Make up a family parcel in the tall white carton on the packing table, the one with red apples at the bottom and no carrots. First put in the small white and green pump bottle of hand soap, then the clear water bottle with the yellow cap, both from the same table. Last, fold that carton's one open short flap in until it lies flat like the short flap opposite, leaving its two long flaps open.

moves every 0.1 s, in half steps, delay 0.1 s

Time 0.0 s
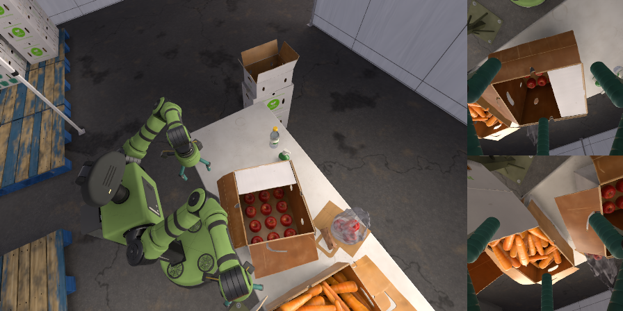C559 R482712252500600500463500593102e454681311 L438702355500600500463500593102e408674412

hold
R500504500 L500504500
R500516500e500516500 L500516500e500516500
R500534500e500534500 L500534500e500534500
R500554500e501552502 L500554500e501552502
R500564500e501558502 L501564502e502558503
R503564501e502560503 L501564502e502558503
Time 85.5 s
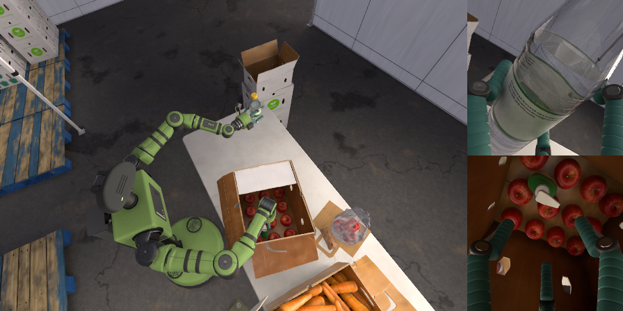C559 R510789326502600502406501535076e468727267 L510746465580501561533415458081e398724439

R499358522510494485500 L525490352510532497500e517494485
R500360523508492483500 L524494350510532497500e525500480
R499360526508492483500 L522492351510532497500e524496478
R497360530508492483500 L520492348510532497500e528496473
R496360533508492483500 L516494350510532497500e530500472
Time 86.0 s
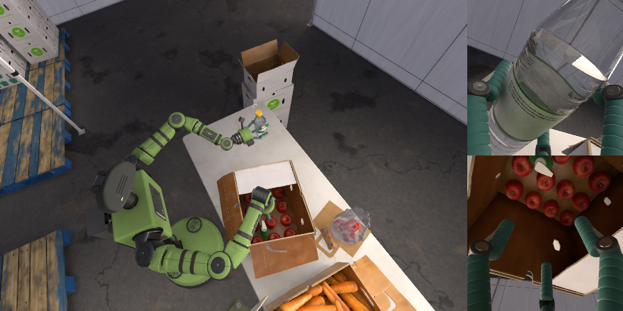C559 R510760330513599509405510531076e466714266 L516744434591495541520418446081e402724435

R495360534510492482500 L515494351510532497500e532500469
R495358534510492482500 L515496351510534497500e535500465
R493360535510492482500 L516496350510534497500e535504462
R494362536510492482500 L514498349510534497500e536506459
R495368534510492482500 L514498349510534497500e539504453
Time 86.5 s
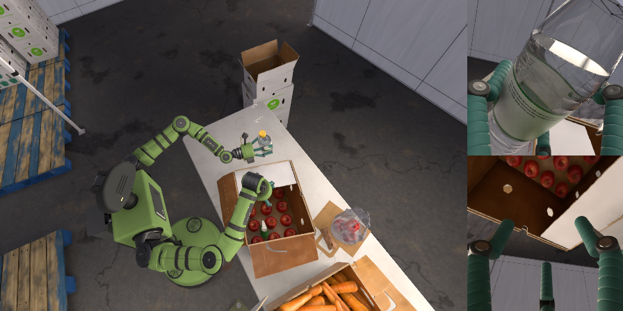C559 R509730337525596517406520526076e462701271 L520743403598491518504422438081e409724429

R495378531508492483500 L512498350511534495500e536504452
R496400524508494486500 L510498351511534495500e538502447
R497424518505496490500 L508498350511534495500e537506445
R499456510503498493500 L506500356510534497500e534504444
R500478504 L505500366508532498500e532508445
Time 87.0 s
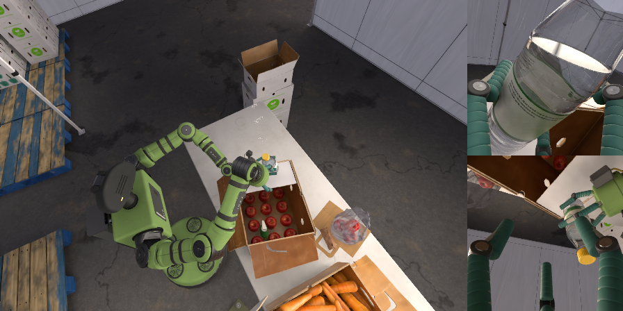C559 R508707343533591524407528523076e457691279 L523743372599487493486427434081e417725418

L505500392508526498500e524506455
L504498418505518497500e518506464
L501498452503512498500
hold
hold
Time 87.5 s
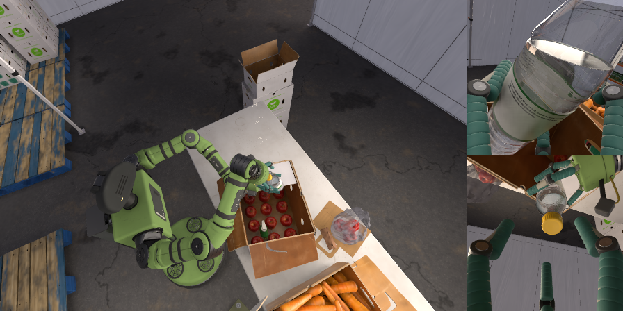C559 R509704344535591524407529523076e457690280 L524744350596486475473430434081e422726409

hold
hold
hold
hold
hold
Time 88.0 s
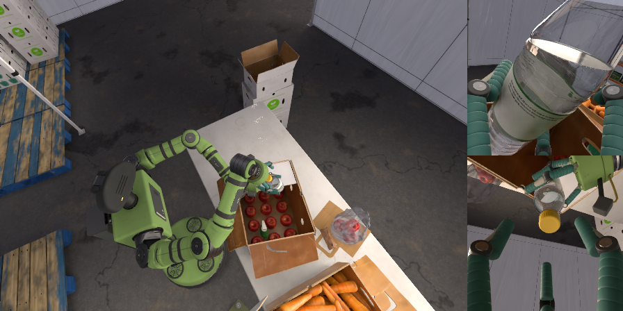C559 R509704344535591524407529523076e457690280 L524744349596486474472430434081e422726409

L497496499
hold
hold
hold
hold
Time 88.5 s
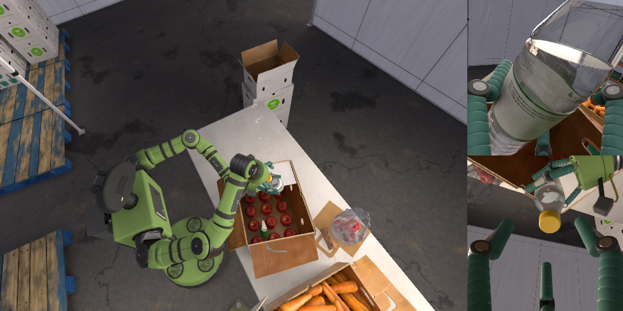C559 R509704344535591524407529523076e457690280 L524744349596486474472430434081e422726409

R500518507499500498495
R503538512
R508552516
R514554515501500497500
R514548512 L500498500
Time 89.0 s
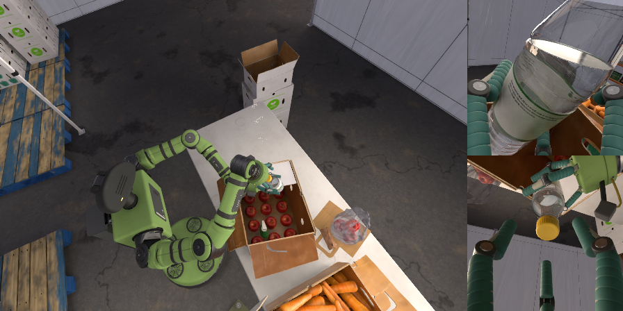C559 R509709345535590524407530523071e458692280 L524744349596486474472430434081e422726409

R513542511
R509526506
hold
hold
R498500501500500500460
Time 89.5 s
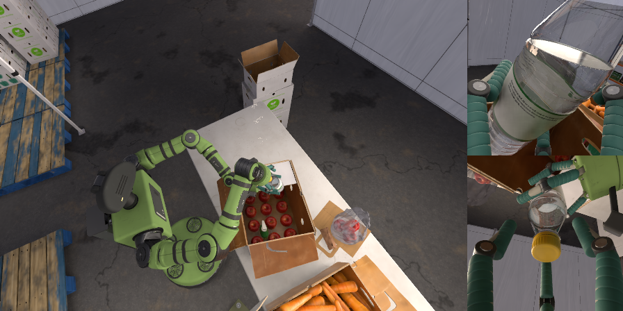C559 R512717347536590524408531523071e460696279 L524744349596486474472430434081e422726409

R497500499500500500460
R499500498500500500460
R499500498500500500460
R500500500500500500467
R500500500
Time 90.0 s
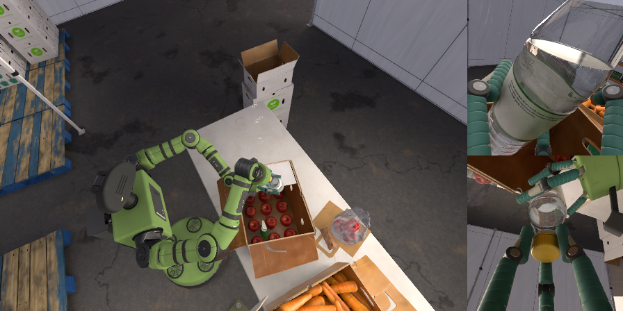C559 R512717348536590524408531523031e460696279 L524744349596486474472431434081e422726409

hold
hold
L497498499500500500521
hold
hold
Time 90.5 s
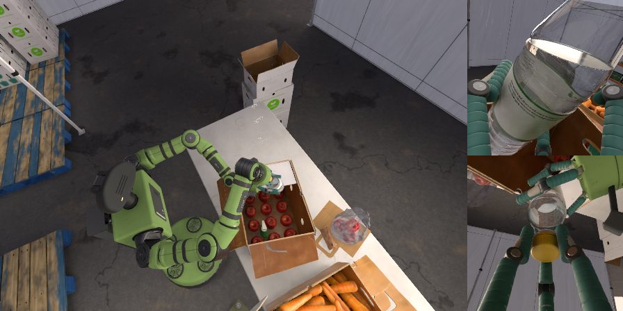C559 R512717348535590524407530523030e460696279 L524744349596486475472430434084e422726409

hold
L485502502
L461500505
L428498513
L400498523e462476565
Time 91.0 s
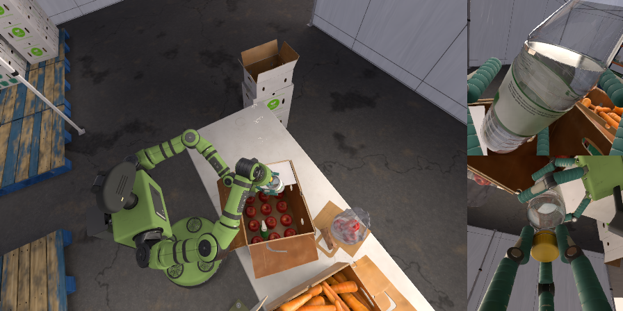C559 R512717347536590524407530523029e460696279 L522743349596486475472430434102e422726410

L390496546498498501500e451472577
L399494573498492504500
R504502491498502501500 L422490603496486505500
R517512471497508507500 L446488626495482508500e426480582
R537528445494516513500 L461488640494480509500e419482579
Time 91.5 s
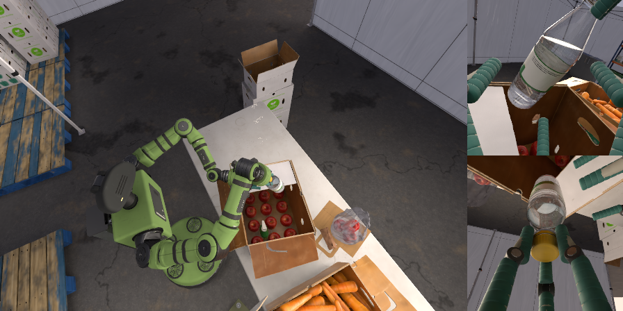C559 R512717347536590524407530523029e460696279 L502743360597487478476429434102e412721425

R554542423491522520500 L468490644494478509500e417480571
R562558413488524523500 L468490644494478509500e412486567
R560574414488524523500 L467490642494478509500e413486557
R554594430487520522500 L467488642494476509500
R543610451490514518500 L467486642492476507500
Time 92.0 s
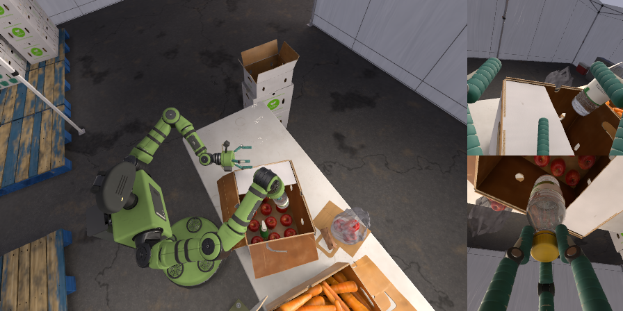C559 R522727333525596513408519534029e462700281 L495740389599493493490425434102e394717440

R533624470492508517500 L468488636492478507500
R526630484494504513500 L468488629494480509500e417496534
R519632493496502512500 L474490612494482509500e430490524
R515632498496500509500 L477490589494486506500
R512634500497500507500e511560507 L484494559498490504500
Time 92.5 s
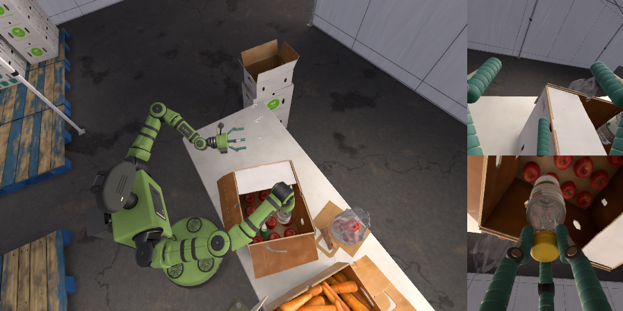C559 R530753326513599506409510539029e467713284 L488738417600499509504422438102e376716449

R510634501499500505500 L491496531498494501500
R507632500
R507626500499500503500
R506608499499500503500 L498500501
R503584501
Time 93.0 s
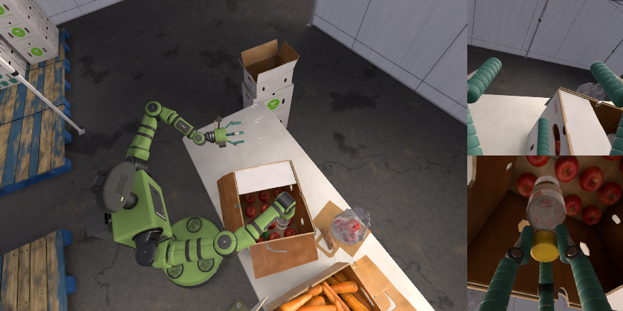C559 R532781326509600505408506539029e469726285 L486737424599500513508421439102e371716450

R501554502
R499528503
hold
hold
hold
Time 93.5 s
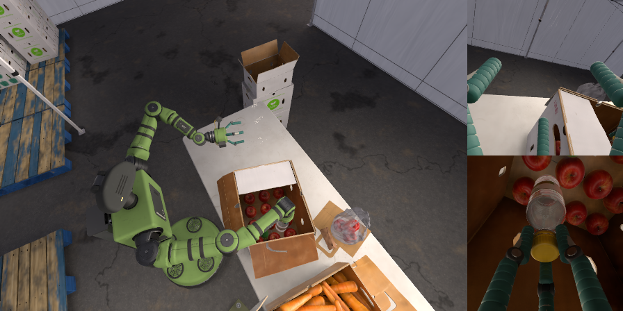C559 R533794327508600504408506539029e469733288 L486737424599500513508421439102e371716450

hold
hold
R498494501
R498492501
hold
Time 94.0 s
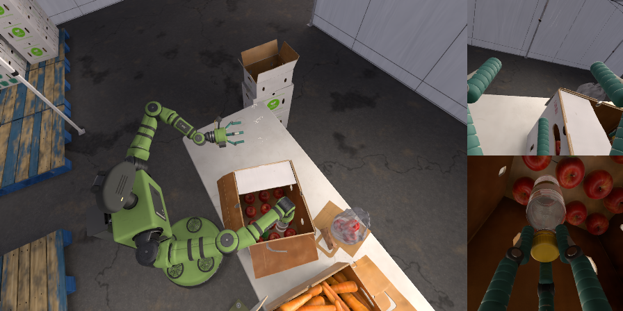C559 R533794327508600504408506539029e469733288 L486737424599500513508421439102e371716450

hold
hold
hold
R500498500
R499504498
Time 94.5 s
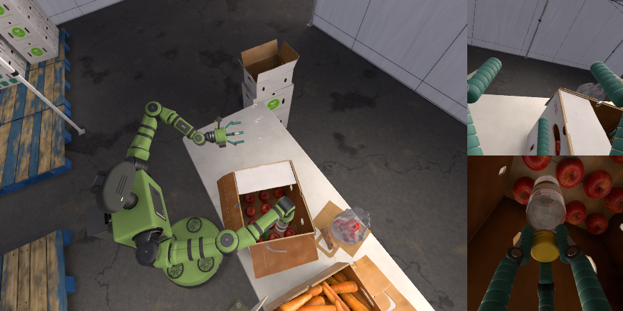C559 R533793327508600504408506539029e469733288 L486737424599500513508421439102e371716450

R499508498
R496512498
R498512497500502500500
R496512498
R497512499
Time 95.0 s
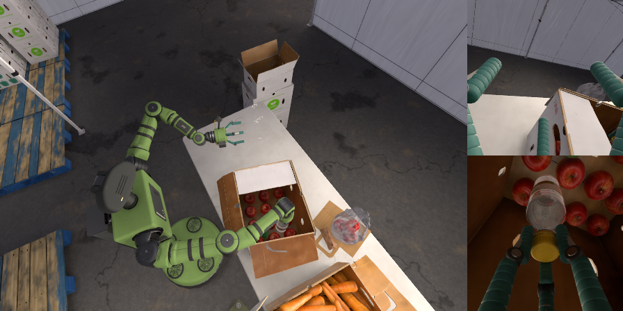C559 R533795326508600504408506539029e469734287 L486737424599500513508421439102e371716450

R497510499
R497510499
R500510500
R500512500
R500512500
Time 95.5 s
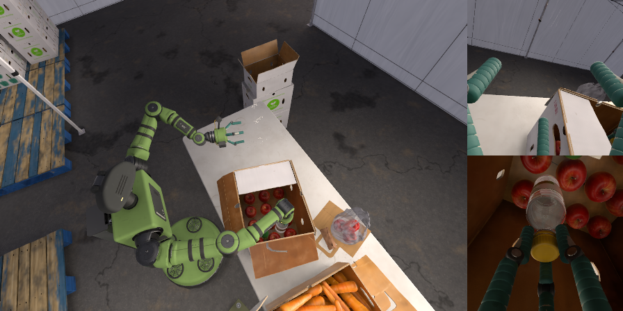C559 R533798326508600504408505540029e469735287 L486737424599500513508421439102e371716450

R498512501
R497512499
R497510499
R500510500
R500512500
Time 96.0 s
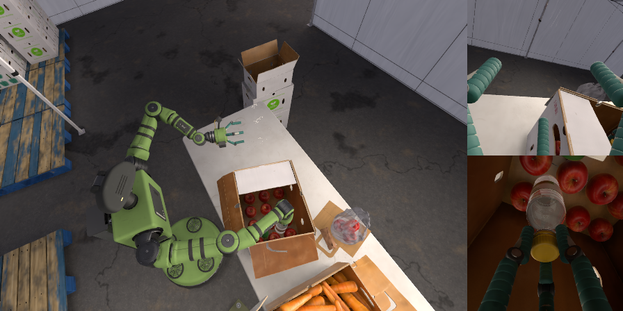C559 R532801326508600504408505540029e468737288 L486737424599500513508421439102e371716450

R501514502
R501514502
R501514502
R500512500
R500512500
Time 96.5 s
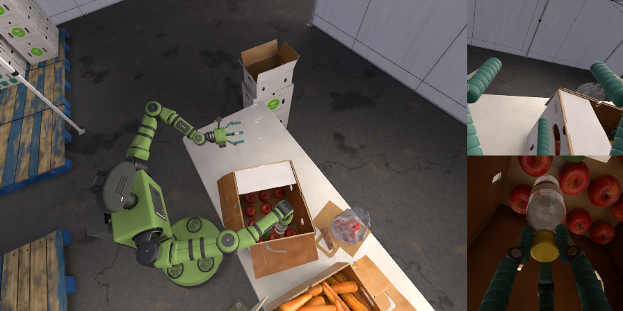C559 R532804326507600504408505540029e468739289 L486737424599500513508421439102e371716450

R500512500
R500514500
R500514500
R500512500
R499510498
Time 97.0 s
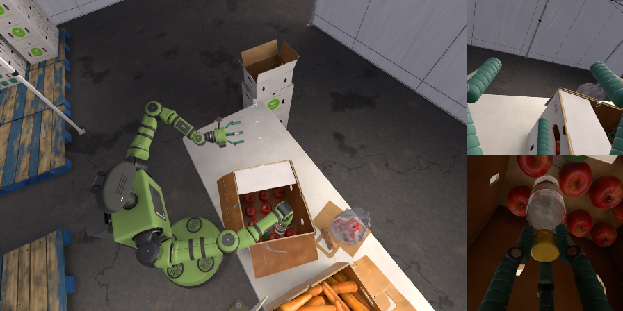C559 R533808326508600504408505540029e468741289 L486737424599500513508421439102e371716450

R500510500
R500510500
R500512500
R500512500
R500512500
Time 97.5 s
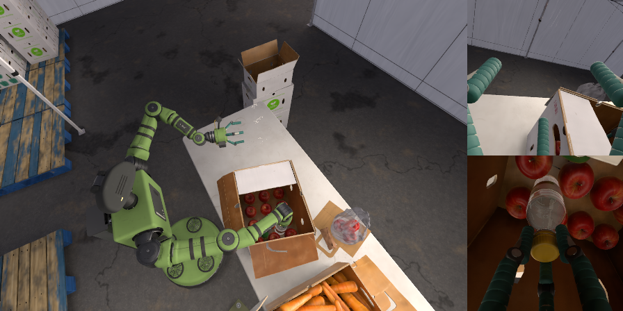C559 R533811326508600504408505540029e467742291 L486737424599500513508421439102e371716450

R500510500
hold
hold
hold
hold
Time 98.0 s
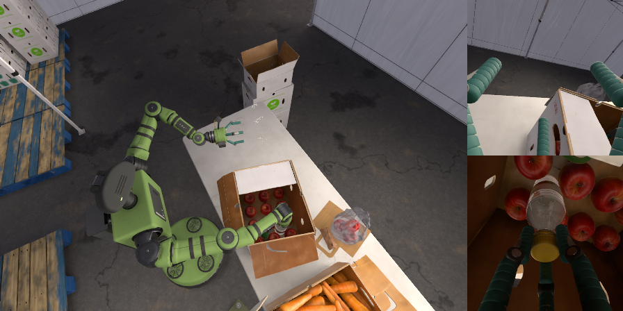C559 R532812326508600504408505540029e467743292 L486737424599500513508421439102e371716450

R499504498500500500532
hold
hold
hold
R500492500
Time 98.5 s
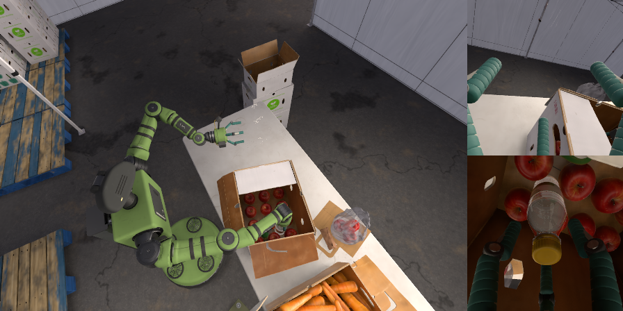C559 R532813326508600504408505540062e467743291 L486737424599500513508421439102e371716450

R498466501e507474484
R496434500
R493398497
R490376495
R492360495
